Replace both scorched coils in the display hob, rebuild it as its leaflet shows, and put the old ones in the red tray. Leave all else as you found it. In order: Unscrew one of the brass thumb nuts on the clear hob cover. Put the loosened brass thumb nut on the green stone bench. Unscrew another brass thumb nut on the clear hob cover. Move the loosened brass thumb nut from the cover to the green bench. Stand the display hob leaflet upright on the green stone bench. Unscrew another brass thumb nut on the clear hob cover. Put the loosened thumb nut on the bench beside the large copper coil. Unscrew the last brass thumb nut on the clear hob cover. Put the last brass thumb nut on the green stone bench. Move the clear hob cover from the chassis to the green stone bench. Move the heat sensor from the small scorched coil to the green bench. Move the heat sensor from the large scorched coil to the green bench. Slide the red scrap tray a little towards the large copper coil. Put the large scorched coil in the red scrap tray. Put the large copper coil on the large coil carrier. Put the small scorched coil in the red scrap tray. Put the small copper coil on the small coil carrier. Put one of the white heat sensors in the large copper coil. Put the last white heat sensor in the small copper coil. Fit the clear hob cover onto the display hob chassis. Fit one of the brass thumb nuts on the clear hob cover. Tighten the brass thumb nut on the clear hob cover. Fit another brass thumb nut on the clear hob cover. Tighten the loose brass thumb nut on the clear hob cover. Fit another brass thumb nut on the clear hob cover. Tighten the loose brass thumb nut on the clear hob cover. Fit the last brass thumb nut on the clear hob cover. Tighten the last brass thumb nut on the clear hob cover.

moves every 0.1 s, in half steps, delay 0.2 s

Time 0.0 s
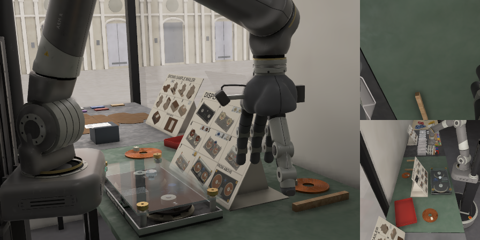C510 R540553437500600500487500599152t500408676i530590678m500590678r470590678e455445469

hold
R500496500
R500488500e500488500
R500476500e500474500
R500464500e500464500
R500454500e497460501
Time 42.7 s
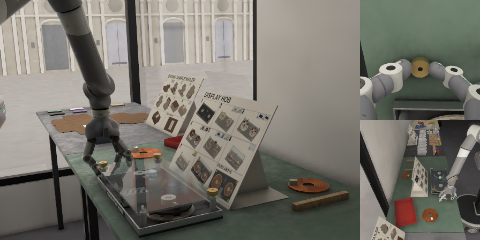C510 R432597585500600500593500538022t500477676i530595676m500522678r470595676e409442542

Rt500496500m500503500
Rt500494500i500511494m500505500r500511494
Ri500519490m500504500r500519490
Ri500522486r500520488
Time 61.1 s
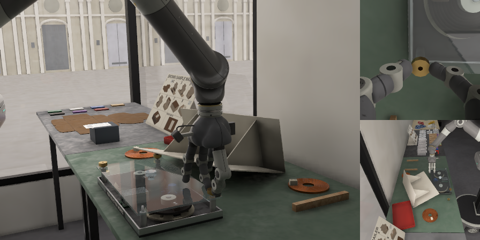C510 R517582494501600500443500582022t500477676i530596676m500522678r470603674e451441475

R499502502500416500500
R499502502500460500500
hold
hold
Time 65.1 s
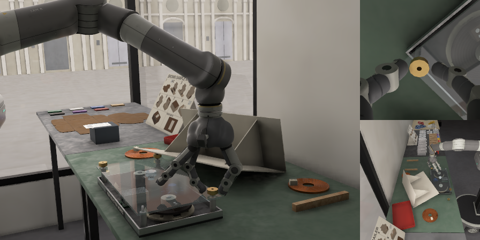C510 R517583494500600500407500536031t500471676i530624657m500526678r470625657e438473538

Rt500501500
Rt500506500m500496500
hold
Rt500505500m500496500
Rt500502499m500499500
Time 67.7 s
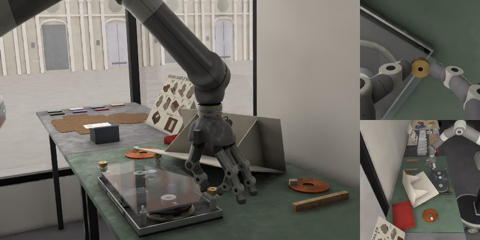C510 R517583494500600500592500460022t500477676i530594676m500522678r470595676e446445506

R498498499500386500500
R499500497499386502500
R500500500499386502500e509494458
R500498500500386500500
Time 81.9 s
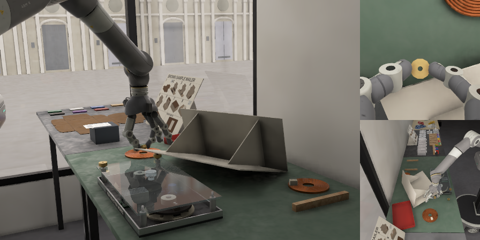C510 R462581607500600500579500561021t500477675i530595676m500521677r470597675e412450546

Re498498499
hold
hold
R498484499500502500500
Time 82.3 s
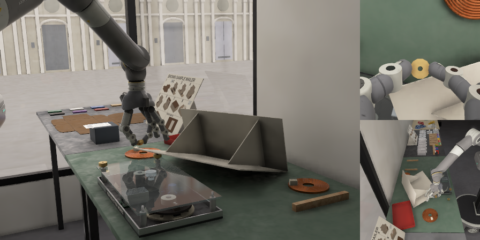C510 R461578607500600500579500561021t500477675i530595676m500521677r470596676e411449546

R496468500500500500500
R474468498500496500500
R449482495500490500500
R423512494500484500500
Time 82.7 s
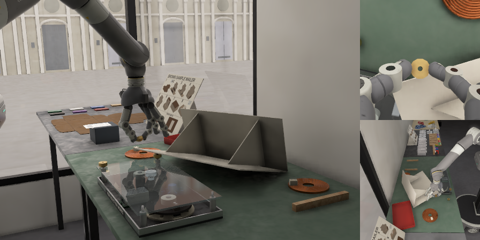C510 R458573607500600500579500562021t500477675i530595676m500521677r470595676e409445545

R407538490498482499500
R398552490498480499500
R400552491500480500500
R411554490500482500500
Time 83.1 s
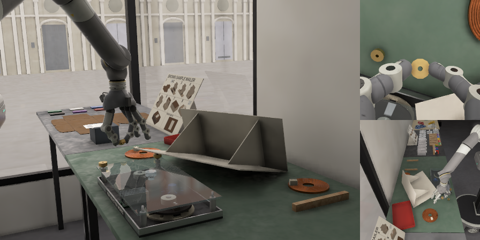C510 R439580605500600500570500572021t500477675i530595676m500521677r470595676e401441546

R431556491500486500500
R458554495
R486550497499498502500
R498538499
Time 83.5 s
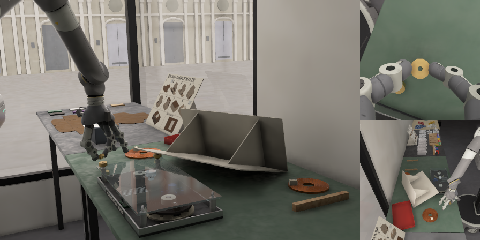C510 R424592604501600500562500579021t500477675i530595676m500521677r470595676e396444550

R503526499
R500510500
hold
hold
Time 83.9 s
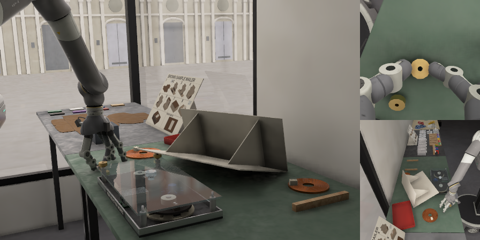C510 R423598604500600499562501579021t500477675i530595676m500521677r470595676e398449552

R500502500
Rt500507498m500489497r500499500
Rt500502499m500496499
Rt500499500m500501500r500501500
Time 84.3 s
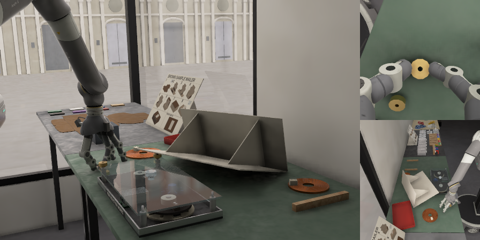C510 R423598604500600499562501579021t500477675i530595676m500521677r470595676e398449552

Rt500498500m500502500r500501500
Rt500497500m500503500
Rt500496500m500504500
Rt500492500i500514493m500507500r500514492
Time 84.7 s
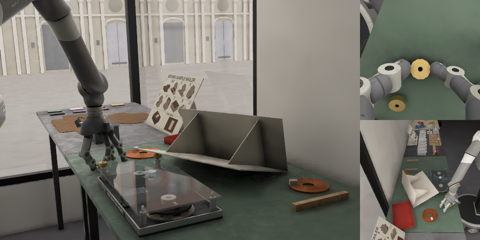C510 R423598604500600499562501579025t500475675i530595676m500524677r470596676e398449552

Ri500517491r500520488
Ri500516490r500520487
Ri500516489m500502501r500515489
R500496500i500513490r500510492
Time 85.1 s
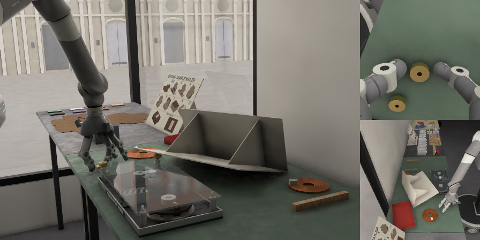C510 R423598604500600499562501579038t500468675i530611668m500530677r470614666e398449552

R500482500i500509493r500506495
R501462498r500503497
R504438493i500504496r500502498
R505420485i500502498
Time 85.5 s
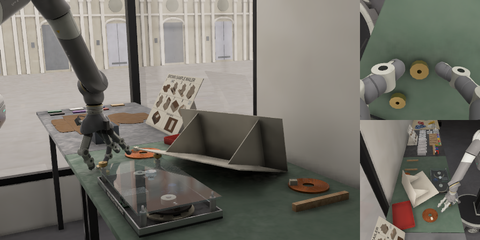C510 R423594604500600499562501579040t500467675i530623659m500531678r470623658e397446550

R510418476500500500500
R513426473t500500501i500503497
R512444475
R509464482
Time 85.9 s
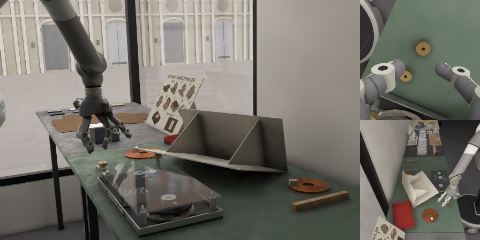C510 R425577599500600500561500579041t500467675i530622659m500531678r470624657e395433541

R504484491
R501496498
R500500500
hold
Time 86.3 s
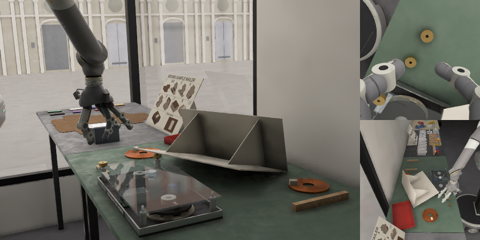C510 R426572597500600500562500579041t500467676i530622659m500531678r470624657e395429538

hold
Rt500492503i500499501m500508502r500496504
Rt500472506i500490508m500523504r500485512
Rt500453503i500478515m500544503r500474518
Rt500450497i500472516m500545499r500473516
Rt500466494i500479511m500530496r500480510
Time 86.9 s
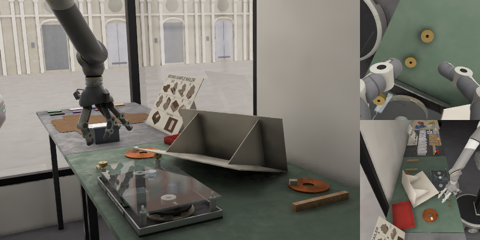C510 R426572597500600500562500579072t500451681i530616664m500547682r470615665e395430538

Rt500481494m500518495
hold
hold
R509488491t500502499i500495500m500497500r500495500
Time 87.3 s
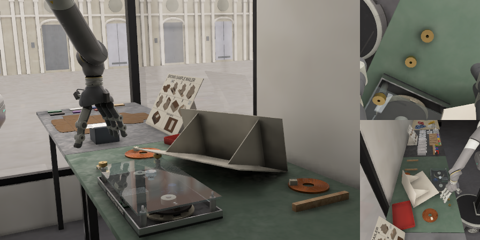C510 R426572597500600500562500579152t500410677i530592678m500587679r470591678e395430538

R517476479t500511500i500487500m500488500r500488500
R528462465t500511500m500488500r500488500
R538456454501500498500t500510499i500490499m500490499r500489499
R551452441504500497500t500508499i500490499m500489499r500489499
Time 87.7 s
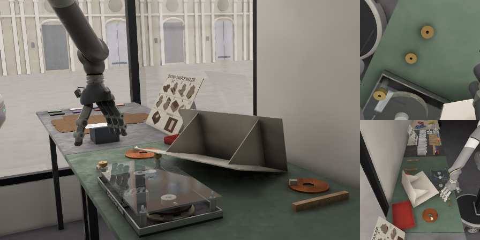C510 R429568594500600500561500579141t500416677i530581679m500581679r470581678e396426534

R559456429506500496500t500506500i500489500m500489500r500488500
R566468419510502494500t500506500i500488500m500488500r500487500
R571482414512504490500t500507500i500488500m500487500r500487500
R573496413513504486500t500508499i500488500m500488500r500487500
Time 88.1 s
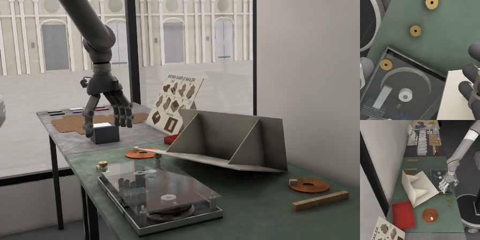C510 R441558580503600504561495579119t500425676i530568678m500567678r470567678e399417520

R571506414515502487500t500509499i500488500m500488500r500487500
R565508421515502487500t500509499i500488500m500488500r500487500
R559508429512502488500t500510500i500488500m500488500r500488500e526492457
R550508438512502490500t500511500i500488500m500488500r500488500e527494458
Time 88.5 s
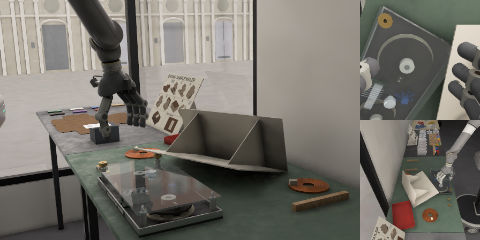C510 R457558561512598515562481576094t500434676i530553678m500552678r470550678e405412507

R542506450511502492500t500512500i500488500m500488500r500488500
R539504452509502491500t500511500i500488500m500488500r500488500
R537504456509502491500t500512500i500488500m500488500r500489500
R535506457508502493500t500512500i500490500m500495500r500495500
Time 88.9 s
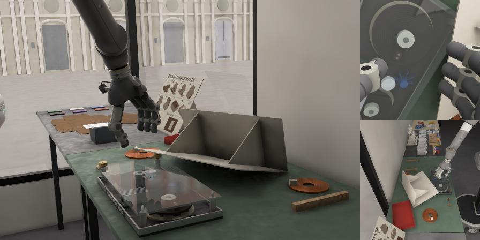C510 R468559548520595523561470573067t500446676i530539678m500537678r470536678e411411497

R536506458508502493500t500512500i500495500m500495500r500496500
R535506459510502494500t500512500i500497500
R534506459510502494500t500512500
R536504458508500493500t500501500i500498500
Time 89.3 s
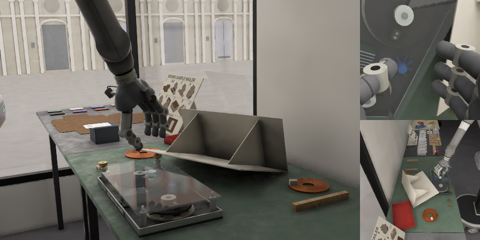C510 R476560539526592529560462570045t500460676i530528678m500528678r470528678e420413484

R537504456508500493500t500503499i500497499m500497499r500497499
R538504454511502492500t500502500i500499500m500501500r500501500
R539506452511502492500t500505499i500499500m500499500r500499500
R543506448511502492500t500508498i500497499m500497499r500497499e527530413
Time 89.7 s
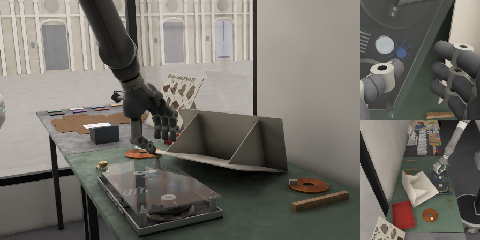C510 R484561529531589534559454567036t500466675i530526678m500526678r470526677e427416467

R551508441512502490500t500500501i500501500m500501500r500501500e523536402
R556510436514502489500t500502500i500499500m500499500r500499500e521546394
R553508437514502489500t500500501i500502501m500502501r500502501e513548395
R545508444512502490500t500502500i500499500m500499500r500500501e508548402
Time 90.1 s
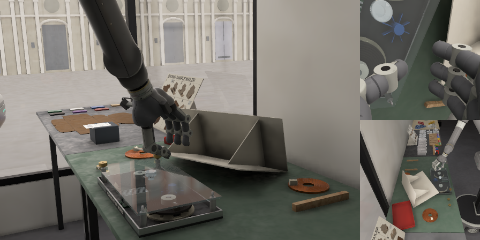C510 R495563517537583540556445562031t500470675i530525677m500525677r470525677e432424447

R534506459509502491500t500500501i500502500m500501500r500501500e504540424
R523504471505502494500m500501500r500501500e500530449
R512502486e499516475
R504502495501500498500e499506493
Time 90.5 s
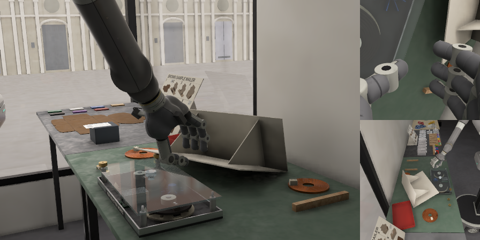C510 R504564506543577546553437557031t500471676i530526678m500526678r470526678e433432430

R499500502
hold
B501500500
B509500503
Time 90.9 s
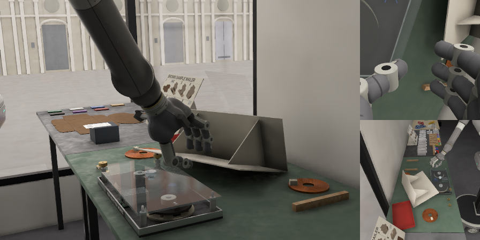C510 R505564505544577547552436556032t500471676i530527678m500526678r470527678e432433429

B524500507
B539500510
B546500512
B545500513
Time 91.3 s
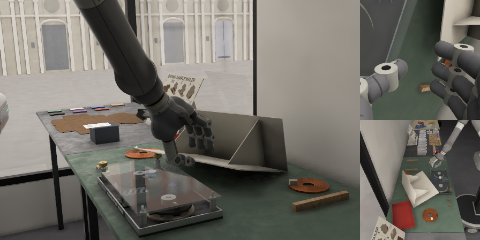C510 R510564509544576547551435557032t500471676i530527678m500526678r470527678e442433434

B538500512
B524500508
hold
hold
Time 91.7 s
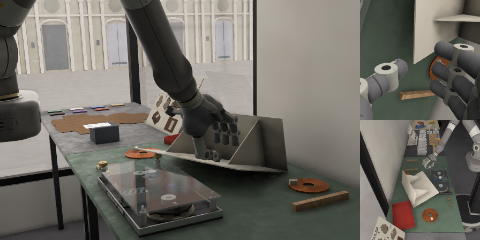C510 R528565522541577549549436559032t500471676i530527678m500526678r470527678e459433442

hold
hold
hold
hold
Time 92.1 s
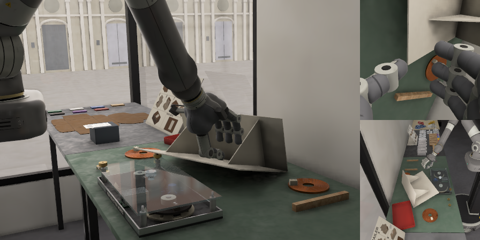C510 R527564521542577549549436559032t500471676i530527678m500526678r470527678e459433442

hold
hold
hold
hold
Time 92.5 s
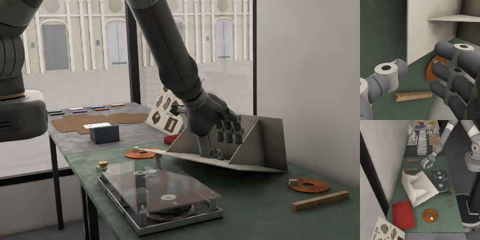C510 R527564521542577549549436559032t500471676i530527678m500526678r470527678e459433442

R500516500
R501534503
R501544503
R501546503
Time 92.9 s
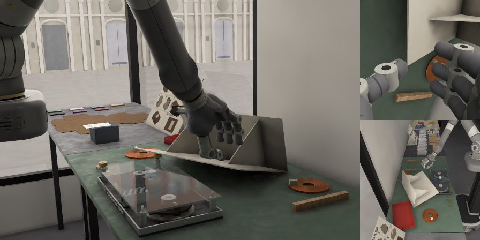C510 R527567521542577549549436559032t500471676i530527678m500526678r470527678e461435442

R498546504
R499544506
R494532517
R489520528
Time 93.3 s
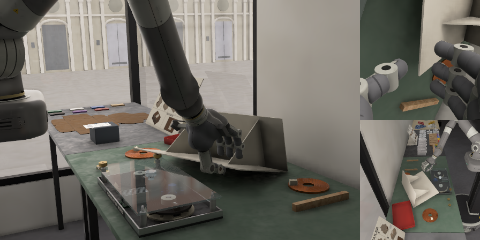C510 R527577522542577549549436559032t500471676i530527678m500526678r470527678e468443443

R483508534
R482502536
R484500537
R484500537
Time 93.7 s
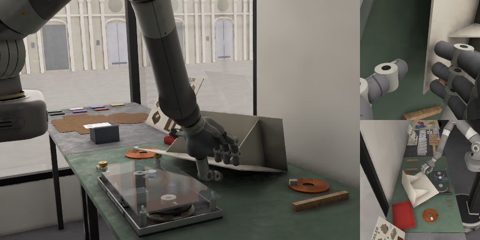C510 R525581528542576549549436559032t500471676i530527678m500526678r470527678e472443450

R482498536
R482498536
R484500537
R485500535
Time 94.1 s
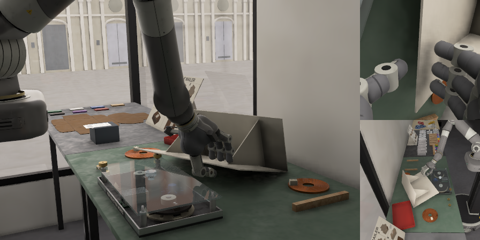C510 R521581537542577549549436559032t500471676i530527678m500526678r470527678e473442459

R486500533
R487500527
R493500514
hold
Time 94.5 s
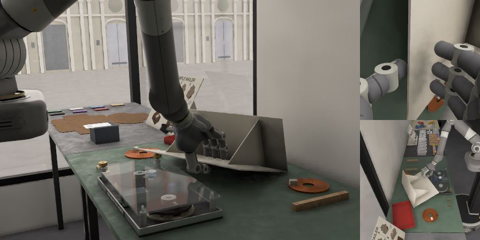C510 R518581545542577549549436559032t500471676i530527678m500526678r470527678e474441466

R500500500
hold
Rt500505499i500496500m500497500r500496500
R503502504501500503500m500496500
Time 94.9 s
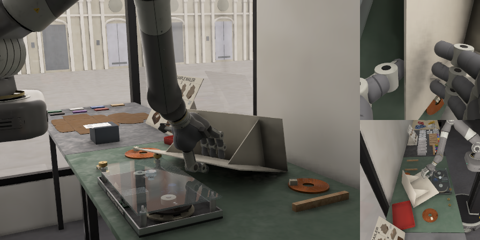C510 R517581545542577549549436559032t500471676i530527678m500526678r470527678e474441467

R505504507t500505500i500496500m500496500r500495500
R504504506t500504500i500496500m500496500r500496500
R501500503t500504500i500496500m500496500r500496500
R501490503t500499500i500496500m500496500r500496500
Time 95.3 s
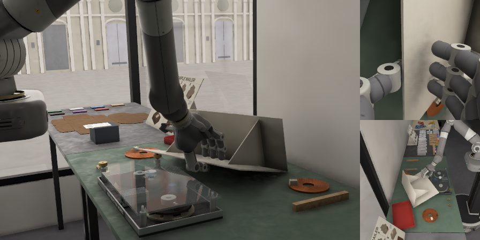C510 R518582547541577549550436559023t500476676i530522678m500522678r470522678e475442467

R501482503501500498500t500501500i500501500m500501500r500501500
R503476504t500505498i500500499m500500499r500500499
R505472504503500499500t500509497i500498499m500498499r500498499
R505468507503500499500t500510497i500496499m500496499r500496499
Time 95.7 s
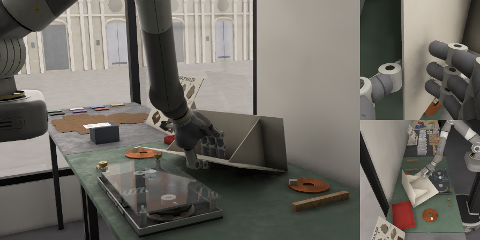C510 R518578547541576549549435558020t500477676i530520678m500520678r470520678e473439467

R509464509i500496499r500496499
R510462512501500498500t500506498i500497499m500497499r500496499
R511464514t500505499i500497500m500497500
R512468512503500499500t500504499r500498500
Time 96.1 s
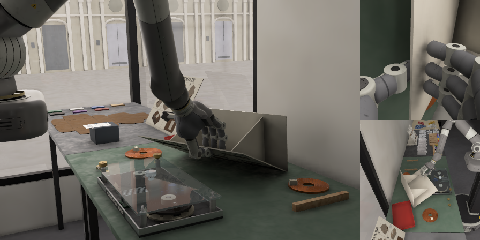C510 R520571549542575551549434557008t500485673i530516676m500516676r470515676e469434468

R511472510i500498500m500498500r500498500
R506484505t500492504i500503502m500503502r500503502
R501494503t500490504r500504502
Rt500490504
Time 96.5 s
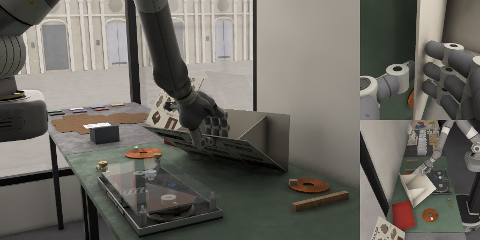C510 R522565551543575551548433557005t500486674i530515677m500515677r470515677e467431468

Rt500494502i500501500m500501500
hold
Rt500499500
Rt500502499i500495500m500495500r500495500
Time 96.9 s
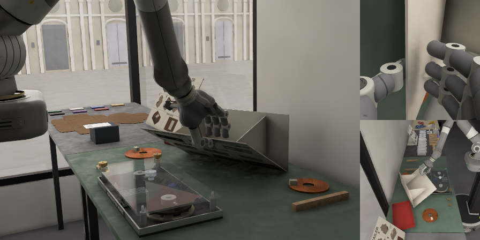C510 R522565551543575551548433557018t500476678i530517678m500517678r470518678e467431468

Rt500504499r500494500
Rt500504499i500495500m500495500r500494500
Ri500495500m500495500r500494500
Ri500495500m500495500r500494500
Rt500503499i500498500m500498500r500498500
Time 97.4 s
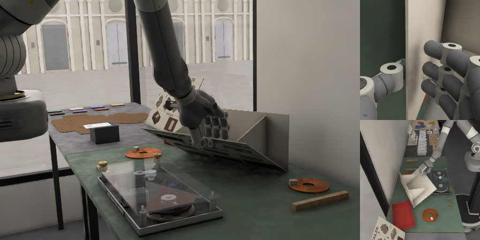C510 R522565551543574551548433557010t500478677i530512678m500512678r470511679e467431468

Rt500508497i500499499m500499499r500498498
Rt500515494i500496497m500496497r500496497
Rt500520491i500492496m500492496r500492496
Rt500518491i500492496m500492496r500491495
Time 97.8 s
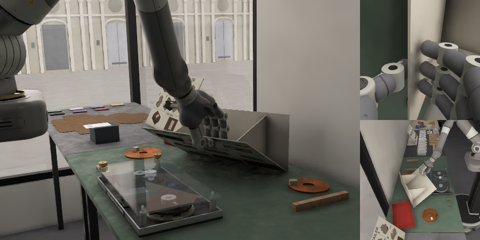C510 R522565551543574551548433557003t500482676i530509678m500509678r470508678e467431468

R498498499i500492497m500491497r500490496
R491492496496504503500t500517493
R483484489493506505500i500492497r500490496
R477478489493506505500
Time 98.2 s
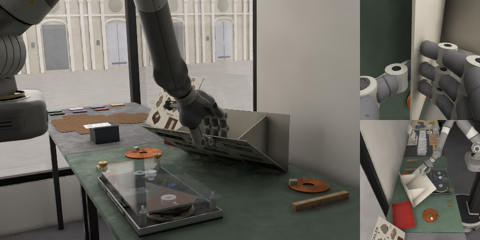C510 R522564551543575550549434557000t500485674i530507677m500507677r470508677e466429469

R476478486490508506500
R478478485489508508500
R477476489490508511500
R475476488490508511500
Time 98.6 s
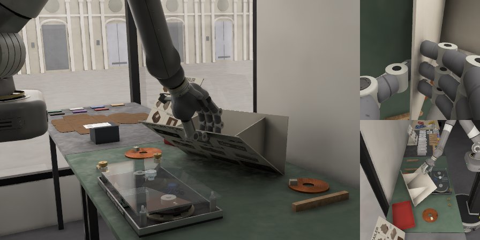C510 R517560548542580543555440558000t500485675i530508677m500507677r470507677e457420476

R477476484489508508500
R477476484489508508500
R478476487490508511500
R478476485489508513500
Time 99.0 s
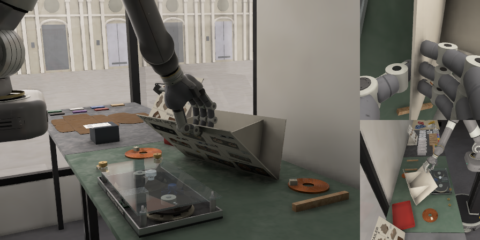C510 R511555545539585535563448558000t500485675i530508677m500507677r470507677e445413484

R479476483489510513500
R480478486490508511500
R484482488491506509500
R491490491
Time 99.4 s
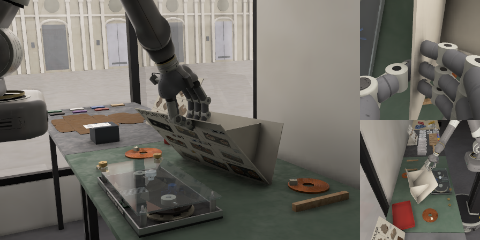C510 R506549541533591527571458556000t500485675i530508677m500507677r470507677e434407491

hold
hold
R500500500497500501500
hold
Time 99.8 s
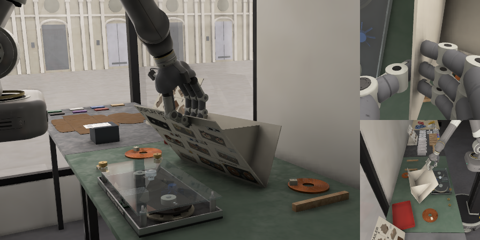C510 R505548540532591525572459556000t500485675i530508677m500507677r470507677e431406493

hold
R495492493496504505500i500490496m500491496
R489484486493508510500
R486478482492508512500
